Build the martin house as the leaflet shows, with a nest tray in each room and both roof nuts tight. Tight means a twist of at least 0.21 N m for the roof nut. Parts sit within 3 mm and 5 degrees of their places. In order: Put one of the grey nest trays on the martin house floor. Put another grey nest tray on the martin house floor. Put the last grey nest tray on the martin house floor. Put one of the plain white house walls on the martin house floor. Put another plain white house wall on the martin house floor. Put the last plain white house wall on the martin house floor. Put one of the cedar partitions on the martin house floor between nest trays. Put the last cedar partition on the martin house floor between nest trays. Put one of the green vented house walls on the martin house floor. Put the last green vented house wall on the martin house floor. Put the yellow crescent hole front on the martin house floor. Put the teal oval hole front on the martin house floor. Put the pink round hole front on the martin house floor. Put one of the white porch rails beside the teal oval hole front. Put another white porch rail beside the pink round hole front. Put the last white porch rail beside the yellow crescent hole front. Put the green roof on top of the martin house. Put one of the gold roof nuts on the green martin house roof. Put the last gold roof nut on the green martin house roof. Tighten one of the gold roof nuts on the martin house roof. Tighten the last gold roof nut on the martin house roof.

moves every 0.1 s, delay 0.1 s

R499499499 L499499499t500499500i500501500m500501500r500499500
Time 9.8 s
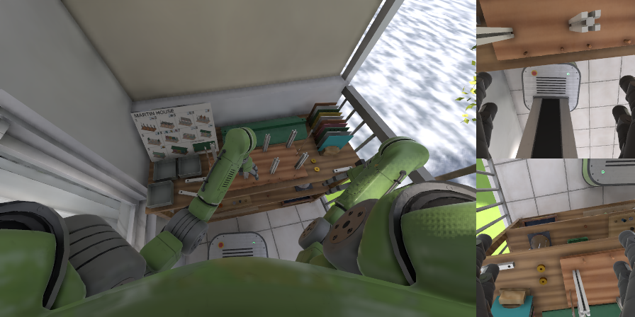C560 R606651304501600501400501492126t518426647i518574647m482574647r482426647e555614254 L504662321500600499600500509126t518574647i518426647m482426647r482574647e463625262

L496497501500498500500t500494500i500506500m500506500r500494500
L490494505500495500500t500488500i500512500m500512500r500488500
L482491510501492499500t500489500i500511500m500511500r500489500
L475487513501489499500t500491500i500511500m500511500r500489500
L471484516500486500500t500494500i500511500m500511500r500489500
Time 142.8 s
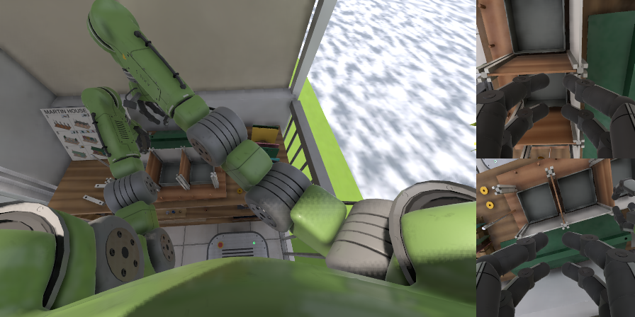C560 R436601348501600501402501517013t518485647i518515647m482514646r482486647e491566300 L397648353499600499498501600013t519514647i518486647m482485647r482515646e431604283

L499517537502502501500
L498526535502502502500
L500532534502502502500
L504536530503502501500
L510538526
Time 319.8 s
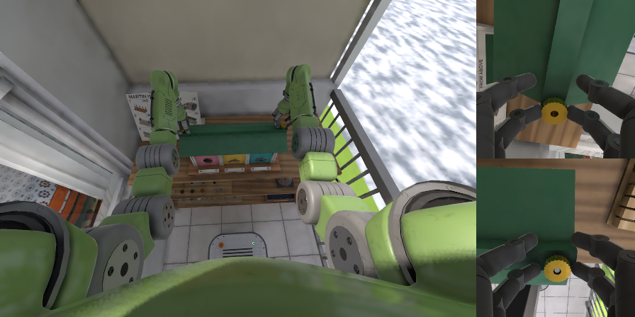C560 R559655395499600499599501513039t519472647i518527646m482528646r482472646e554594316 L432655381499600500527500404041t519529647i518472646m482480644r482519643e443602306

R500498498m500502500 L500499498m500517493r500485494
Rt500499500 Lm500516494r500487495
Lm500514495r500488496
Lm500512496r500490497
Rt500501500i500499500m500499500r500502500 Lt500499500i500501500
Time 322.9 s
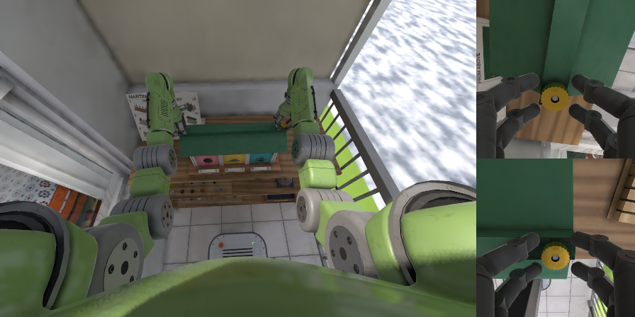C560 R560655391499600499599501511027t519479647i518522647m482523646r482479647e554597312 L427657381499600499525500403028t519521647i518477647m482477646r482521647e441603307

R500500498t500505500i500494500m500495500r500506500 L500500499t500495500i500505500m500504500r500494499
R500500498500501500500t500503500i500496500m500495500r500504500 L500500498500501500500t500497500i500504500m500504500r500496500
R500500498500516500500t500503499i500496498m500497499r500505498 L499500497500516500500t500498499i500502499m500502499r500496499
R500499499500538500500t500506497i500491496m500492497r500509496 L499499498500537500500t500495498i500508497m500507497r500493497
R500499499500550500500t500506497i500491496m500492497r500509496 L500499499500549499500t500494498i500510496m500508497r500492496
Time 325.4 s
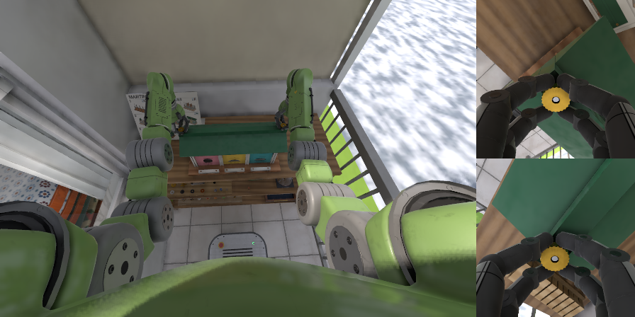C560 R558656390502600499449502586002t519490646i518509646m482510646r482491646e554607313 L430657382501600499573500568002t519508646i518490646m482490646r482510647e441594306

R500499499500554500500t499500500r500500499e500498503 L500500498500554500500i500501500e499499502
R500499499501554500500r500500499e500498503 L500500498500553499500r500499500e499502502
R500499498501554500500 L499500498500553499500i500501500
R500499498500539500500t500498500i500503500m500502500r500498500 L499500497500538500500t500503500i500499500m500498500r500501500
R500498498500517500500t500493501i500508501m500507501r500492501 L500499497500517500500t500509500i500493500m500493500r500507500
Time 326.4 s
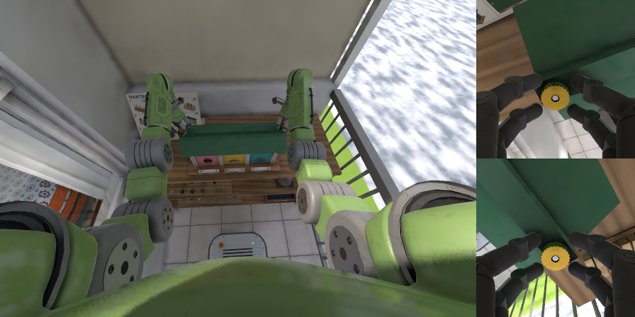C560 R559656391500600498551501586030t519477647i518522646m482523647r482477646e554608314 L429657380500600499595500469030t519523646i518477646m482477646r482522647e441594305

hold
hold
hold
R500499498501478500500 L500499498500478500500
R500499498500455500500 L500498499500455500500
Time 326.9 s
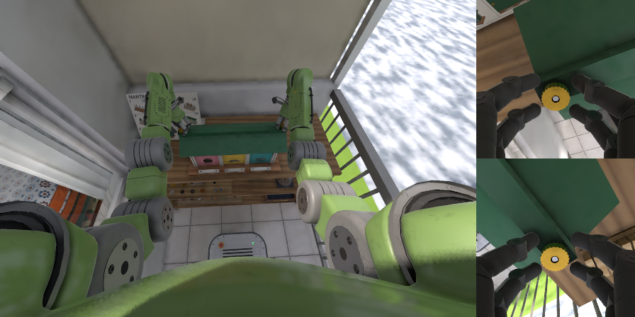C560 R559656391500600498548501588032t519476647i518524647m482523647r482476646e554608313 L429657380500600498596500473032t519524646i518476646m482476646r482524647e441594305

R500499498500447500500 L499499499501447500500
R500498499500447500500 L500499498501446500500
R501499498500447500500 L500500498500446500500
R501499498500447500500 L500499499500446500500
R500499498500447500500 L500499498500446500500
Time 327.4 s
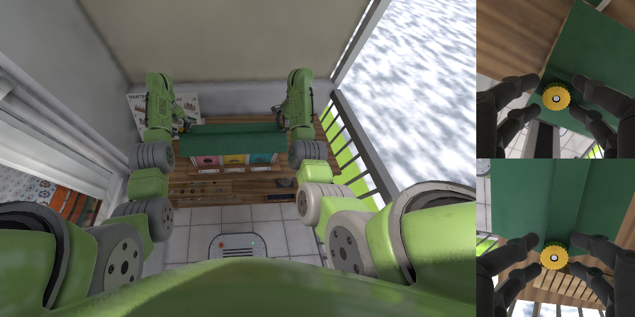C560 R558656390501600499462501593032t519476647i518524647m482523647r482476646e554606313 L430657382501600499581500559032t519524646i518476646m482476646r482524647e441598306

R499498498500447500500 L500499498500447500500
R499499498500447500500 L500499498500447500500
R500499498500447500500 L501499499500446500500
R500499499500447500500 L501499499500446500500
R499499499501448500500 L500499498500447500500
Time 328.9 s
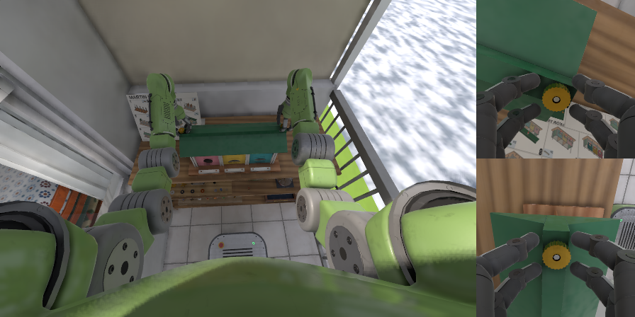C560 R560656390498600501535501406032t519476647i518524647m482523647r482476646e554596312 L426658383499600501420499440032t519524646i518476646m482476646r482524647e441609307

R500499498500447500500e500496503 L500499498501446500500e500501502
R500498499500447500500e500499504 L500499499501447500500
R500499499500447500500 L500500498500447500500
R500499499500447500500e500500503 L500499499500446500500e500500503
R500498499501447500500 L500497499501446500500
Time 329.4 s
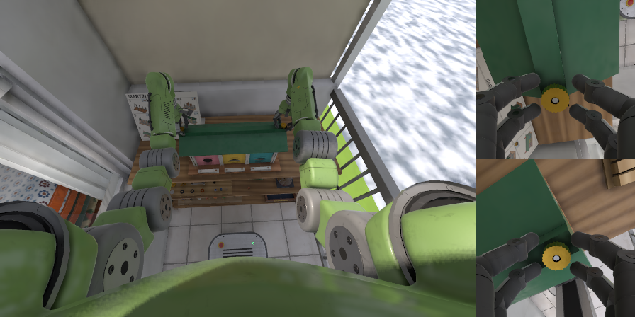C560 R560655390498600499595502470032t519476647i518524647m482524647r482476646e554593312 L427656381498600500499500400032t519524646i518476646m482476646r482524647e440609308

R500500497500451500500t500503500i500497500m500497500r500503500 L500499498500450500500t500498500i500503500m500502500r500497500
R500498497500470500500t500509500i500492500m500492500r500508500 L500498498500469500500t500492500i500508500m500508500r500492500
R500498498t500513500i500488500m500488500r500512500 Lt500489500i500512500m500511500r500488500
R500499499500499500500t500503499i500496499m500496499r500503499 Lt500492500i500508500m500508500r500493500
R500500499t500510496i500485494m500485494r500515494 Lt500494498i500510497m500509497r500490497
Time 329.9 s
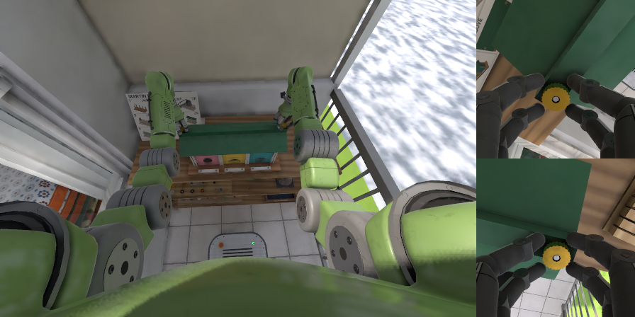C560 R559655391499600498593502536013t519486647i518515647m482515647r482484647e554592312 L428656381499600499563500422014t519515646i518484647m482484646r482515647e440610308

Rt500503500i500496500m500496500r500504500 L500499499t500499500i500502500m500501500r500498500
R500499498500504500500t500506499i500493498m500492498r500507498 L500499499500505500500t500498500i500504499m500503499r500496499
R499498498500523500500t500510495i500485493m500482492r500517493 L500499499500523500500t500491497i500514495m500514495r500485494
R499500498500543500500t500512493i500482490m500479489r500519490 L500500499500543500500t500483492i500524487m500524488r500474486
R500499498500552500500t500509496i500487494m500485493r500513494 L500499499500552500500t500487494i500519490m500520490r500479489
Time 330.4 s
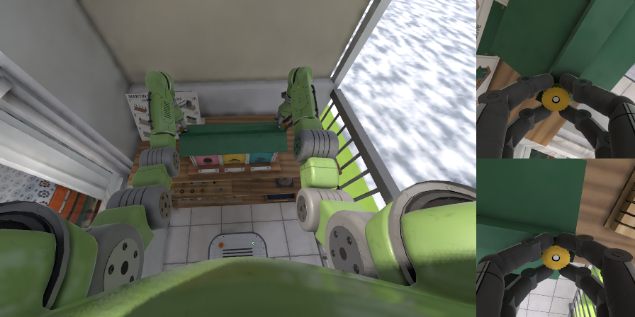C560 R559655391499600498599502512000t519493644i518507644m482508645r482492644e554593312 L428656381498600499542500409000t519508645i518493645m482492644r482509645e440609308

R500498498501554500500r500512495 L500498498500554499500t499494498i500510496m500509496r500487495
R499499498501555500500i500487494m500485493r500513494 L500498498500555499500t499496499i500508497m500507498r500489496
R499499498500555500500m500486494 L500498498500555500500t499496499i500507497m500506498r500490496
R499499499500555500500t499506498i500489496m500488495r500511496 L500498498500555500500t499497499i500506498m500505499r500492497
R499499499500555500500t499505498i500491496m500490496r500509496 L500498498500555500500t499498500i500504499m500503499r500494498
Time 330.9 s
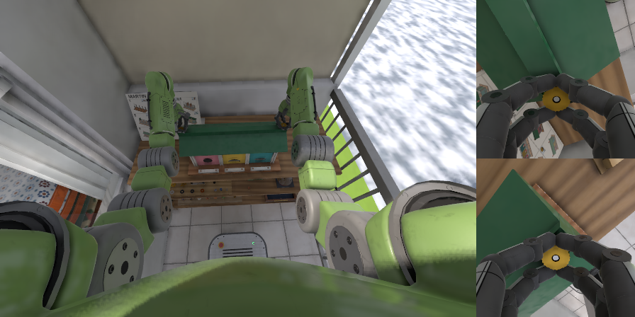C560 R560655390498600501562502422000t519494644i518507644m482507644r482493644e554599312 L426656382499600500444500417000t519507645i518493645m482493644r482508645e440607307

R499499498500555500500i500492497m500491496r500508497 L500498498500555500500t499499500i500502500m500502500r500496499
R500499498500555501500t499503499i500493498m500492497r500506498 L500498499500555500500t499500500i500501499m500501500r500497499
R500499498500555501500t499502500i500495499m500494498r500504499 L500498499500554500500t499501500i500500499m500500501r500498499
R499499499500555500500t499501500i500496499m500495499r500503499 L500498499501554500500t499501500i500499500m500499500r500499499
R499499499499555500500t499501500i500498499m500497499r500502499 L499498499500555500500t499502500m500499500
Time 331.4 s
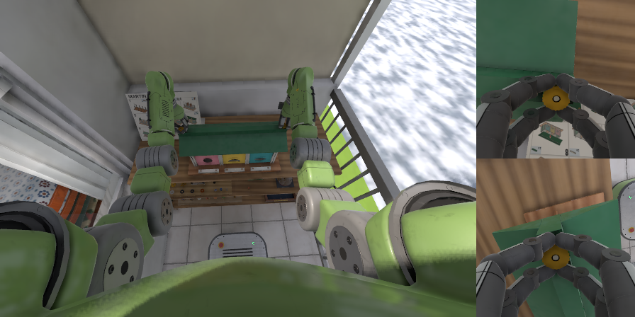C560 R560655389499600502464502407000t519493645i518507645m482508645r482492645e554603313 L427656384500600501400500506000t519508646i518492645m482493646r482509646e440605307

R499499498500554500500t499500500i500499500m500498499r500501500 L499499499500555500500r500499500
R500500499500555500500t499499500i500500501m500499500r500501500 L500499499500555500500m500499500
R500499499500555501500i500501500m500499500r500500501 L500499499500555500500t499501501
R500499499500554501500i500501500m500501500 L500499499500555500500
R500500499500554500500t500499500i500502500r500499500 L500499498500555500500m500501500
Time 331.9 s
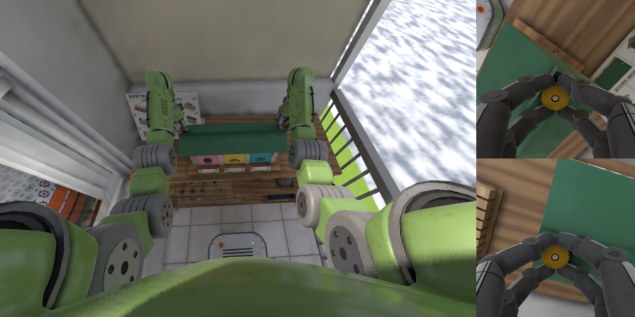C560 R559655389501600502404501473000t519491646i518507646m482508646r482491646e554605313 L429656385501600501445500584003t519509646i518490646m482491646r482509646e441602307

R500499498500555500500t500499501i500502501 L500500498500554500500t500499500i500503500r500498500
R500499498500555500500 L500500498501554500500
R500499498500555500500 L499500498501555500500m500499500r500499500
R500499498500554500500 L499500498500555500500
R500500498500555501500 L499500499500555500500i500502499
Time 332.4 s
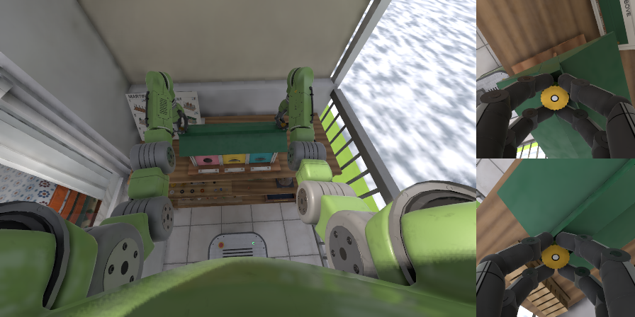C560 R558655390502600500435501576002t519490646i518509646m482510646r482491646e554608314 L430656383501600500553500585004t519510647i518490647m482491646r482509647e440597306

R500500499500555501500 L499500499500555500500
R500499499500555500500 L499500499500555500500
R500500499500555500500 L499500499500555500500
R500500499500555500500 L500500499500554500500
R500499499500551500500t499499500m500500501r500499501 L500500499500550500500i500501500
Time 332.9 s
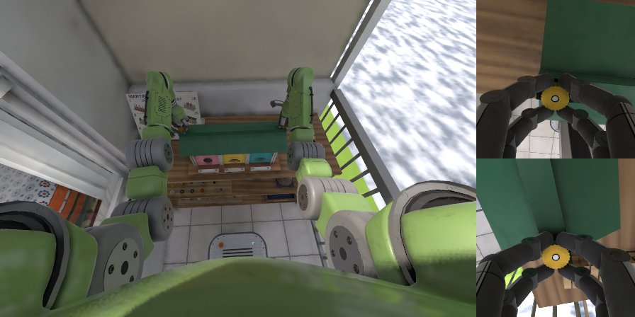C560 R559655391500600499533501594002t519490647i518509646m482510646r482490646e554610315 L430656381500600499600500497004t519510647i518490647m482491646r482509647e441593306

R499499498500532500500t499496500i500505501m500504501r500496501 L500499499500532500500t500503500i500498500m500496501r500503500
Rt500490500i500511501m500510501r500490501 L500499499500512500500t500509500i500491500m500490501r500510500
R500500499500502500500t500488500i500514500m500513500r500487500 Lt500513500i500487500m500487501r500513500
Rt500490500i500512500m500512500 L500499498500500500500t500511500m500489500r500512500
Rt500495500i500507500m500507500r500494500 Li500493500r500507500
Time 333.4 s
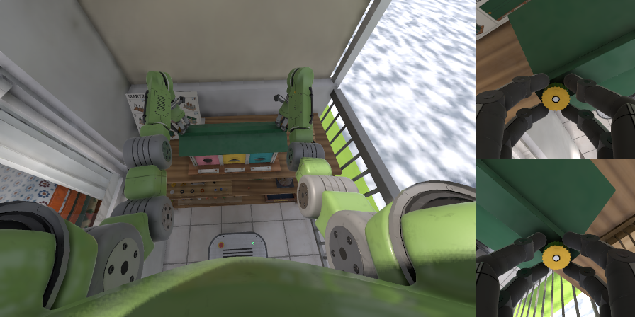C560 R559655391500600498567501575020t518481647i518517647m482518647r482482647e554610314 L429656381500600499591500459019t519518647i518483647m482482647r482517647e441591306

Ri500503500m500503500
R500498498
R500498498
L500499499500501500500
hold
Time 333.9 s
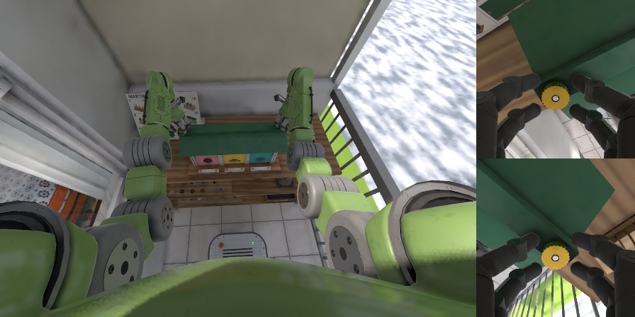C560 R559655391500600498567501575032t518476647i518524646m482524647r482476647e554610314 L429656381500600499591500459032t519524647i518476647m482476647r482524647e441591306

hold
R500499498500478500500 L500500498500477500500
R500499498500455500500 L500500498500454500500
R500499498500447500500 L500500498501446500500
R500499498500446500500 L500499498501445500500
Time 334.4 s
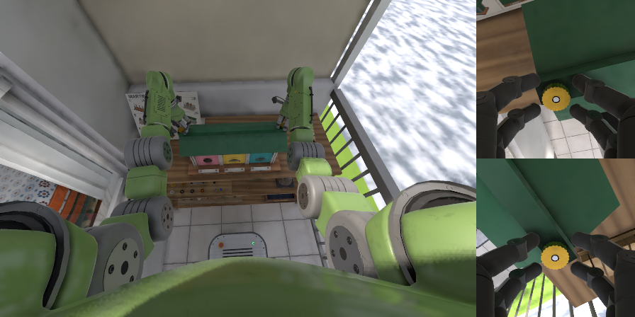C560 R559655391501600498529502596032t518476647i518524646m482524647r482476647e554609314 L430656381500600499600500501032t519524647i518476647m482476647r482524647e441594306

R500499498501445500500 L500499498500445500500
R500499498501446500500 L500499498500445500500
R500499498500446500500e500492502 L501499498500445500500
R500499498500446500500 L501499498500445500500
R500499498500446500500 L500499499500445500500
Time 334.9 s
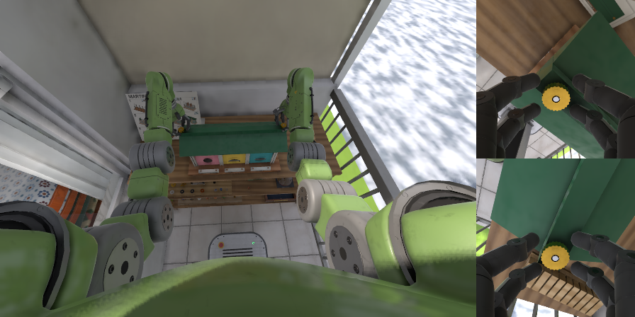C560 R558656390501600500433501575032t518476647i518524646m482524647r482476647e554608313 L430657383501600500549500587032t519524647i518476647m482476647r482524647e441600306

R500500498500446499500 L500500499500445500500
R500499499500445499500 L500499499500445500500
R499499498500446500500 L500499498500446500500
R500499498500446500500 L500499499500446500500
R500499498500446500500 L500500499500445500500
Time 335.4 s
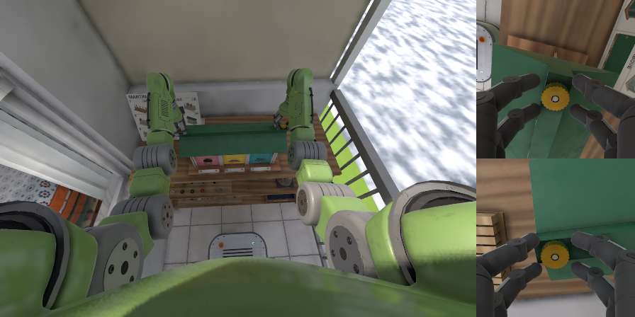C560 R558656389501600501400501492032t518476647i518524646m482524647r482476647e554607313 L429657384501600501460500591032t519524647i518476647m482476647r482524647e441603306

R500499498500446500500 L500500498500445500500
R500499499501446500500 L500499498500445500500
R500499498501446500500e500490500 L500498499500445500500e500502503
R500498498500446500500 L500498499500445500500
R500498498500446500500 L500499498500446500500
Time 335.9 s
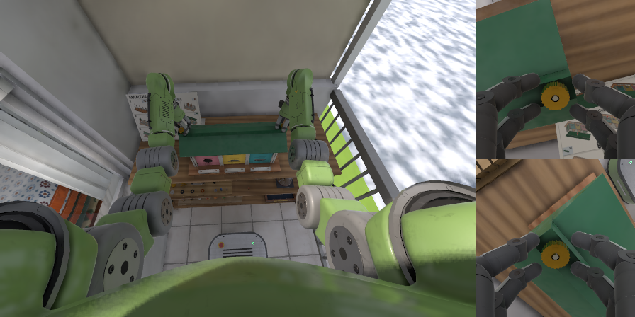C560 R559657389499600502455501411032t518476647i518524646m482524647r482476647e554604312 L427658384500600501401500511032t519524647i518476647m482476647r482524647e440606307

R500499498500446500500 L501500498500446500500
R500499498501446500500 L501499499500445500500
R500499498501446500500 L500499499500445500500
R501499498500446500500 L500499498500446500500
R500499498500446500500 L500499497500446500500
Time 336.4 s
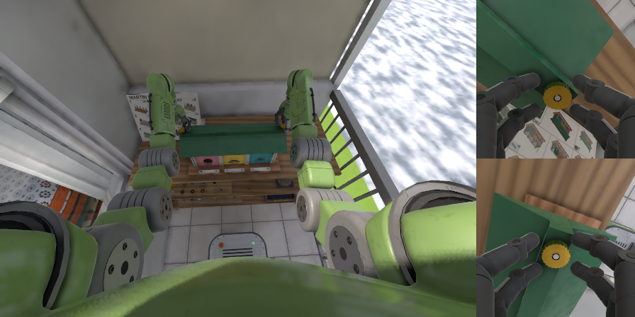C560 R560657390498600501561502421032t518476647i518524646m482524647r482476647e554600312 L427658382499600500448499415032t519524647i518476647m482476647r482524647e440609308

R500499498501446500500 L500498498501445500500
R500499498501446500500 L500498498501445500500
R500498498500446500500 L500499498500445500500
R500498498500450500500t500503500i500498500m500497500r500503500 L500499498500449500500t500497500i500503500m500503500r500497500
R500499499501469500500t500509500i500492500m500491500r500508500 L500499498500469500500t500492500i500508500m500508500r500491500
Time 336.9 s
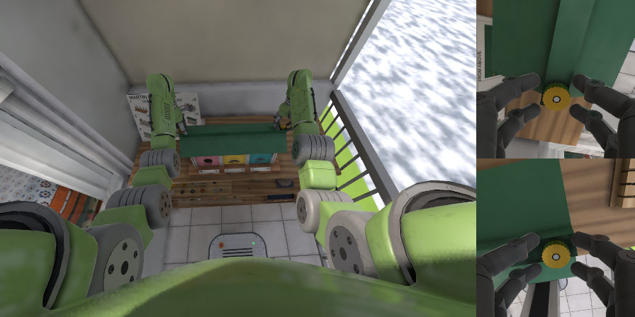C560 R559657390498600499599502511032t518476647i518524646m482524647r482476647e554595312 L428658381499600499547500412032t519524647i518476647m482476647r482524647e440611308

R500500498500489500500t500512500i500488500m500488500r500512500 L500499498500490500500t500488500i500512500m500512500r500488500
R500500498500499500500t500505500i500489500m500489500r500510500 Lt500498499i500504499m500503499r500496499
Rt500505500i500495500m500494500r500505500 Lt500490496i500515494m500515494r500485494
Rt500502499i500498499m500498499r500502499 Lt500496500i500504500m500504500r500496500
R500499498500504500500t500507498i500493497m500493497r500507497 L500499499500505500500t500495499i500508498m500508498r500492498
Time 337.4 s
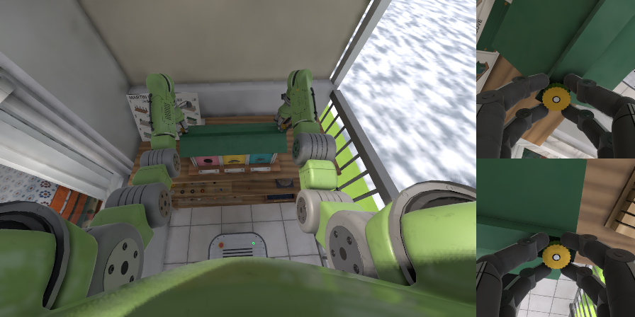C560 R559657390499600499596502528009t518487647i518513647m482512647r482488647e554595312 L428658381499600499562500421006t519512645i518490644m482489644r482511645e440611308

R500499498500523500500i500492497r500508497 L500499499500523500500t500490495i500516492m500516492r500482491
R500498499500543500500t500505498m500493497 L500500498500543500500t500484491i500524486m500524486r500473484
R500498499500552500500i500493497r500504498 L501499498501552500500t499485493i500522488m500522488r500475487
R501498499500554500500t500506498i500492497m500493497r500505498 L501498498500554500500t499488495i500519490m500518491r500479489
R500498498500555500500 L501498498500555500500t499489495i500518491m500517492r500480490
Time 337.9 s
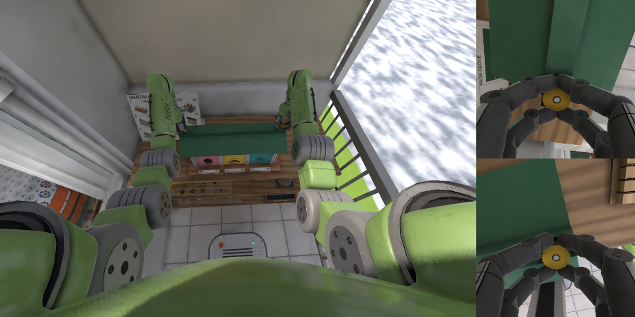C560 R560657390498600499594502466003t519491645i518510645m482509645r482493645e554599312 L427658381499600500503500400000t519506643i518494643m482495643r482507644e441610307

R500498498500555500500 L500499498500555500500t499490496i500517492m500516493r500481491
R500498499500555500500t499503499i500494498m500494498 L500498498500555500500t499492496i500515493m500513494r500483492
R500498499500555500500t499502499i500496499m500496499r500503499 L500498498500555500500t499493497i500513494m500512495r500485493
R500498498500555500500t499501500i500497499m500498500r500502500 L499498499500555500500t499494498i500511496m500510496r500487495
R500498498500554500500t499500500i500498500m500498500r500500501 L499498499500554500500t499495499i500509497m500507497r500489496
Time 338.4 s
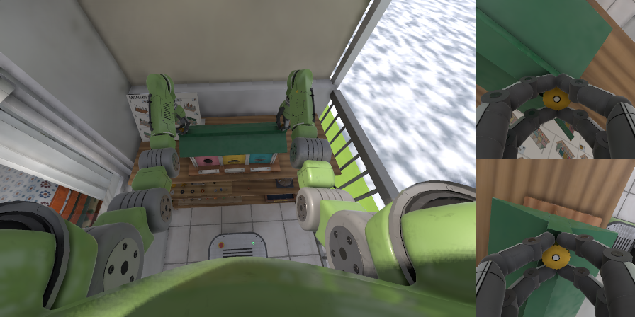C560 R560657389498600501518502402002t519492646i518509646m482509645r482492645e554603312 L427658383499600501415500448000t519507644i518493644m482495644r482508645e440608307

R500499499500554500500i500499500m500499500 L499499499500554500500t499496498i500508497m500506497r500490496
R500499499500555500500t500500499 L499500499500555500500t499497499i500506498m500505498r500493497
R500499498499555500500i500500499m500500499r500499500 L499499499501555500500t499499500i500504499m500502500r500496499
R499499498499555500500t499500500m500500499 L500499499501555500500t499500500i500502499m500501500r500497499
R500499498500555500500m500501500 L500500500500555501500t499501500i500501499m500500501r500499499
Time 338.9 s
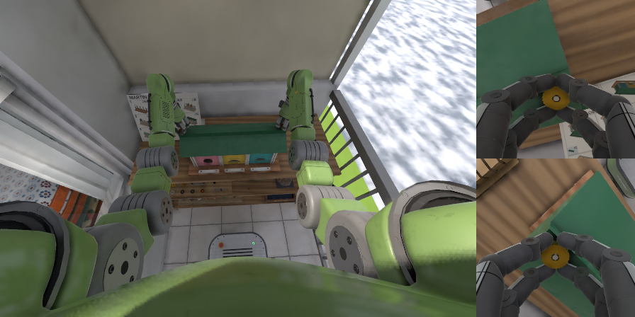C560 R559657389500600502432501427003t519490646i518509646m482509646r482492646e554605313 L428658385501600501407500536000t519507645i518492645m482493645r482508646e440606307

R500499498500555500500t500502500i500498500m500498500r500501500 L500500499500555501500i500501500r500499500
R500499499500555500500t500505499i500497499m500496499r500503499 L500499499501555500500t499502501i500501500m500499500r500501500
R500499498500555500500t500504499m500497499 L500500499500555500500i500501500m500499500
R500500498500555501500i500498499r500501499 L500500499500555500500t499502501i500501500m500499500
R500500498500555501500t500500499i500499500m500499500 L500500499500555500500
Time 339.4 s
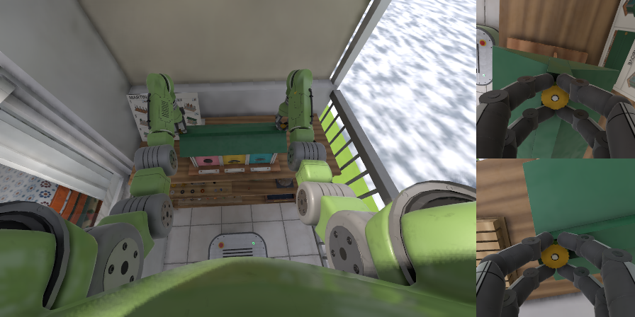C560 R558657389502600501405501531003t519491647i518510646m482509646r482492646e554609313 L430658384501600500494500600002t519508646i518490646m482492646r482509646e440603307

R500499498500555500500r500499500 L500500498500555500500i500501500m500499501
R500499498499555500500i500499500m500501500 L499500498500555500500
R500499498500555500500t499502500m500499500 L499500498501555500500
R500499498500554500500 L499500498501555500500r500501500
R499499498500555500500r500501500 L499500499500555500500
